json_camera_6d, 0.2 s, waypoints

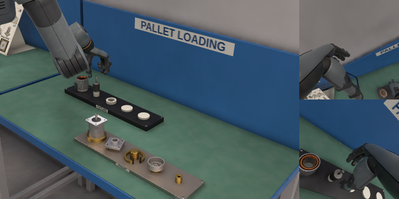R -225 -116 1632, -4 90 44, 74 -27 61, 54, tips 17 12 124, 27 82 125, 6 82 125, -13 40 67. L -247 -603 1455, -5 89 45, -47 38 -80, 96, tips 17 13 122, 29 -106 123, 6 -107 125, -18 -107 121. Camera 769, 5 -89 -45
{"right": {"position": [-0.225, -0.116, 1.632], "rotation": [-0.669, -0.353, 0.655, 0.742, -0.267, 0.614], "gripper": 0.054, "thumb": [0.017, 0.012, 0.124], "index": [0.027, 0.082, 0.125], "middle": [0.006, 0.082, 0.125], "ring": [-0.013, 0.040, 0.067]}, "left": {"position": [-0.247, -0.603, 1.455], "rotation": [0.882, 0.246, -0.401, -0.468, 0.376, -0.800], "gripper": 0.096, "thumb": [0.017, 0.013, 0.122], "index": [0.029, -0.106, 0.123], "middle": [0.006, -0.107, 0.125], "ring": [-0.018, -0.107, 0.121]}}

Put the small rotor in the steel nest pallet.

{"right": {"position": [-0.231, -0.104, 1.646], "rotation": [-0.669, -0.356, 0.652, 0.742, -0.270, 0.614], "gripper": 0.053, "thumb": [0.017, 0.013, 0.124], "index": [0.027, 0.081, 0.125], "middle": [0.006, 0.082, 0.125], "ring": [-0.013, 0.040, 0.066]}, "left": {"position": [-0.247, -0.603, 1.454], "rotation": [0.882, 0.246, -0.402, -0.469, 0.376, -0.799], "gripper": 0.096, "thumb": [0.017, 0.013, 0.122], "index": [0.029, -0.106, 0.123], "middle": [0.006, -0.107, 0.125], "ring": [-0.018, -0.107, 0.121]}}
